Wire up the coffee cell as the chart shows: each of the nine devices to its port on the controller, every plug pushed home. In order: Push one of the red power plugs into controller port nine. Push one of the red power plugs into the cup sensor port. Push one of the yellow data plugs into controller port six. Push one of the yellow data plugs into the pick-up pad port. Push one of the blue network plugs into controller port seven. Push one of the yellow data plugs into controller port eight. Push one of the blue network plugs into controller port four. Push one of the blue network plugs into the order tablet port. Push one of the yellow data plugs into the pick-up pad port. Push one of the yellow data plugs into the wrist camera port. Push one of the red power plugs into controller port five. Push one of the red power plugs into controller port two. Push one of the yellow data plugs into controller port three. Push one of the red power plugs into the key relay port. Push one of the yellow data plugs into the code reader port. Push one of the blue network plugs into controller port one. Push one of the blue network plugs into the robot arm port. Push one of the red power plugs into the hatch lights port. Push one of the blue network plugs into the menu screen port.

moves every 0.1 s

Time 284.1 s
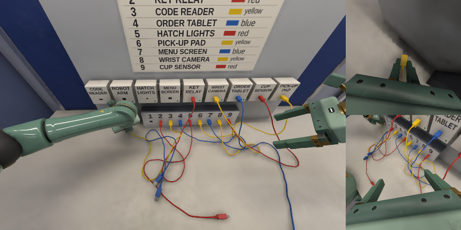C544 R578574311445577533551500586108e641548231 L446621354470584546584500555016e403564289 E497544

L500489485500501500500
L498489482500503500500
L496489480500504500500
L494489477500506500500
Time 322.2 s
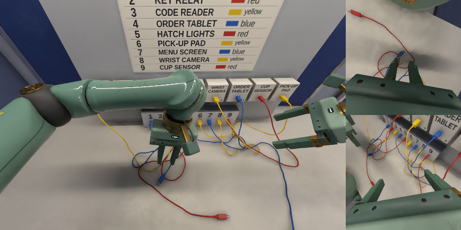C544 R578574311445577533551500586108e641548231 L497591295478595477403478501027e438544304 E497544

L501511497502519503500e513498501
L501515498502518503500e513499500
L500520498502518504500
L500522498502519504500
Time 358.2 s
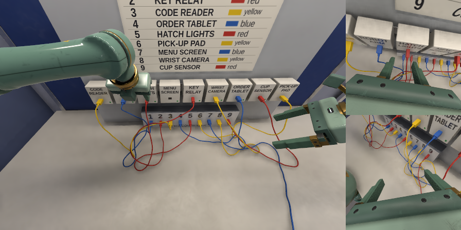C544 R578575311445577533551500586108e641548231 L473570344503586552600501491046e402528292 E497544

L473501480502517499511
L471502479502518499500
L471502479503518499510
L471502478503518499500
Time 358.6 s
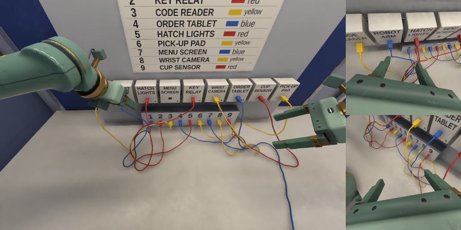C544 R578575311445577533551500586108e641548231 L461571335518583552594501466067e385535278 E497544

L471502478502518499511
L471502478502519498500
L471502478502519498511
L471502478502518498500
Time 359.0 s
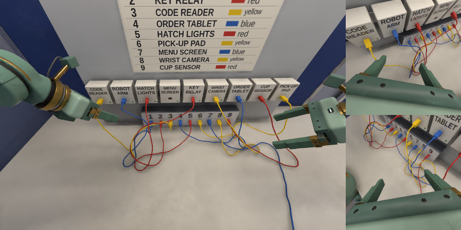C544 R578575311445577533551500586108e641548231 L449572325534581548581500441089e371540259 E497544

L471502478502518498510
L471502477502519498500
L471502477501518498508
L474501479501517498500
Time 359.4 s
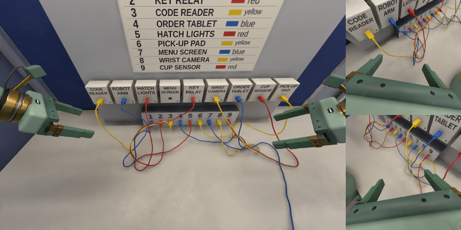C544 R578575311445577533551500586108e641548231 L436572316548578539563500422107e365541238 E497544

L478501482501515498503
L485501488501510498500
L491501492500506499500
L496500496500503500500
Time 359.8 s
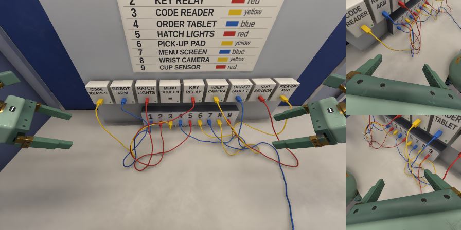C544 R578575311445577533551500586108e641548231 L429573310556576532550500413110e364539229 E497544

hold
hold
hold
R499500499500499500500
R498502498500497499500
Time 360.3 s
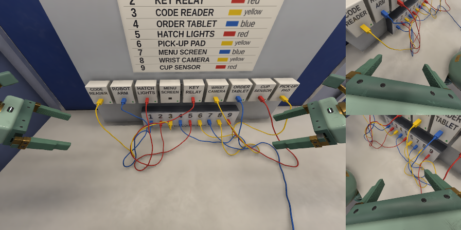C544 R578575311445577532550500587108e641548231 L429573310556576532549500413110e364539229 E497544

R497504498501495498500
R495507496501493498500e500502504
R493509494501491497500
R492511493501489496500e499502508
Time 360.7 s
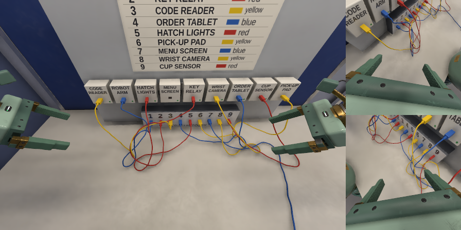C544 R575577309444579527540497592108e641547232 L429572309556576532549500413110e364539229 E497544

R492512492501486495500
R491514490501484495500e499500510
R491516488501482494500
R492516487501481494500e499498510
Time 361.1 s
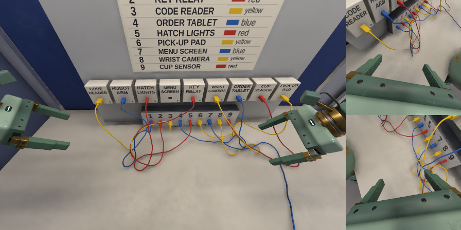C544 R571584304446583514515493599108e641547236 L429572310556576532549500413110e364539229 E497544

R494518484501479493500e498499511
R497517484502478493500
R499518482501476493500e499493509
R501518480500476493500
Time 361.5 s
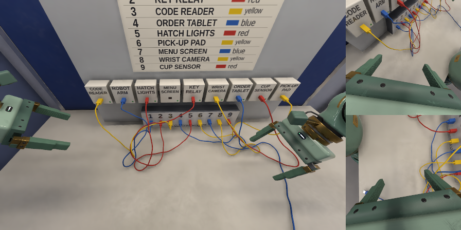C544 R570592297453588499481491598108e641545241 L429572310556576532549500413110e364539229 E497544

R505516480500477494500
R508516478500476494500
R511516477499477495500e500491502
R514515477498477495500e500489501
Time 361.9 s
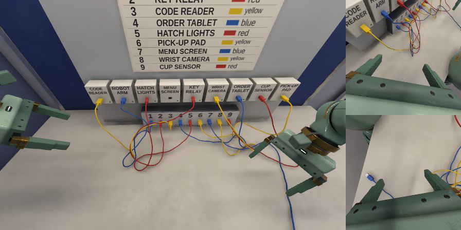C544 R574599288463591483448494585108e641542243 L429572310556576532549500413110e364540229 E497544

R516513477498479496500e499521493
R517511476498479497500e500489497 Le501502500
R516510477497481498500
R524509473496481497500e501463494 Le500499500
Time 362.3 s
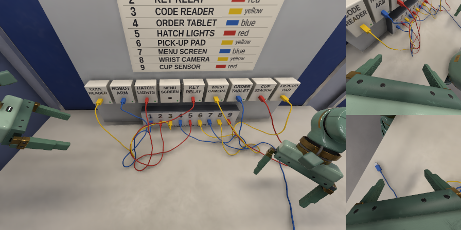C544 R579603280473592472426499568108e641541242 L429572310556576531549500413110e364539229 E497544

R525509470496481499500
R520507473496484501500e500491489
R514506478495487502500
R511504482496489502500e500500493
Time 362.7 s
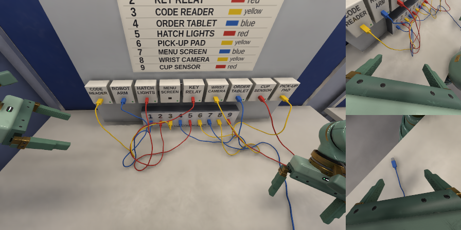C544 R587607270479589461413501549108e641534238 L429572310556576532549500413110e364539229 E497544

R509504483496490502500
R508503485497491502500e500500495
R506502487498493502500
R504501490498495502500e500500495
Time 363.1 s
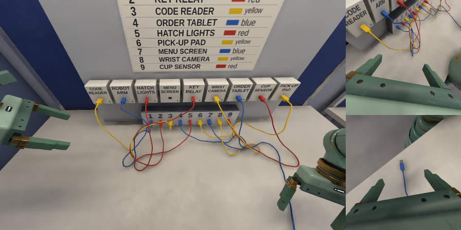C544 R590607264481587455408500539108e641533235 L429572310556576532549500413110e364539229 E497544

R503501493498497501500
R502501496
R500500498500499500500
hold
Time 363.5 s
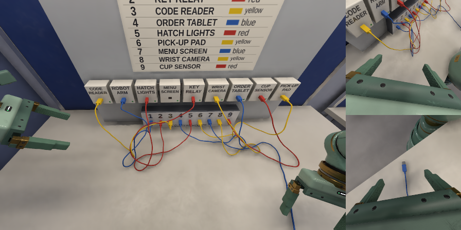C544 R591608262482587454407500536108e641533234 L429572310556576532549500413110e364539229 E497544

hold
hold
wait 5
R500501499500501500493
R499504498501502500468
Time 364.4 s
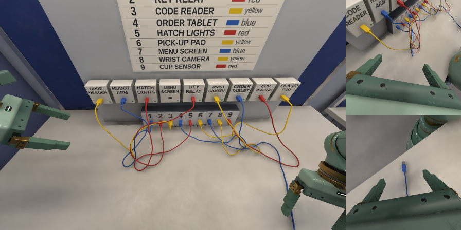C544 R591608262481587454407500537087e641533234 L429572310556576532549500413110e364539229 E497544

R498508496501502500500
R497511494501503500469
R496513492501504499500
R496515491502504499483
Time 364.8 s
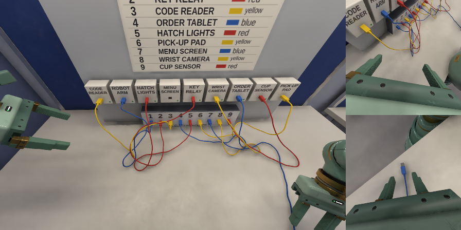C544 R589613259480588456409500541032e641533234 L429572310556576532549500413110e364539229 E497544

R496515492502503499500
R497513492501502500500
R497512493
R497511495501501500500
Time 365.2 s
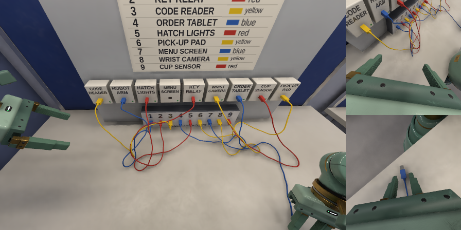C544 R588619256479588458410499544030e641533234 L429572310556576532549500413110e364539229 E497544

R498509495
R499507496500500500503
R499505497
R499503499500500500496
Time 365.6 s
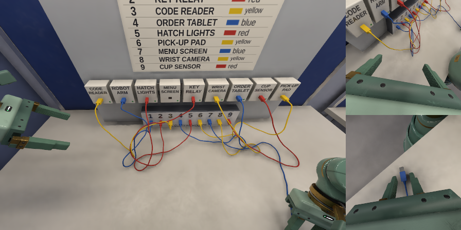C544 R587622255479588458410499544033e641535234 L429572310556576532549500413110e364539229 E497544

hold
hold
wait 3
R500501499
R499502498500500500472
